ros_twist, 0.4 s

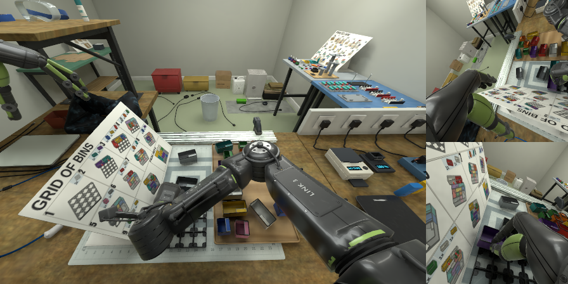R 320 155 57, 16 24 -96, 98 -18 12, 0, tips 15 40 124, 16 52 126, 6 45 65, -10 42 57, -22 41 52. L 397 337 387, 0 0 -100, -69 72 0, 96, tips 15 12 123, 21 -106 124, 4 -106 125, -13 -107 122, -28 -104 102. Base. Camera 105 0 541, 72 -3 -69, -4 -100 0

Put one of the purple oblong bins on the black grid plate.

right_twist: {linear: {x: 0.011, y: -0.022, z: -0.006}, angular: {x: 0.00, y: 0.00, z: 0.02}}
right_gripper: {position: 0.001}
right_thumb: {thumb_x: 0.000, thumb_y: 0.000, thumb_z: 0.000}
right_index: {index_x: 0.000, index_y: 0.000, index_z: 0.000}
right_middle: {middle_x: 0.000, middle_y: 0.000, middle_z: 0.000}
right_ring: {ring_x: 0.000, ring_y: 0.000, ring_z: 0.000}
right_little: {little_x: 0.000, little_y: 0.000, little_z: 0.000}
left_twist: {linear: {x: 0.000, y: 0.000, z: 0.000}, angular: {x: 0.00, y: 0.00, z: 0.00}}
left_gripper: {position: 0.096}
left_thumb: {thumb_x: 0.000, thumb_y: 0.000, thumb_z: 0.000}
left_index: {index_x: 0.000, index_y: 0.000, index_z: 0.000}
left_middle: {middle_x: 0.000, middle_y: 0.000, middle_z: 0.000}
left_ring: {ring_x: 0.000, ring_y: 0.000, ring_z: 0.000}
left_little: {little_x: 0.000, little_y: 0.000, little_z: 0.000}
cmd_vel: {linear: {x: 0.000, y: 0.000}, angular: {z: 0.000}}
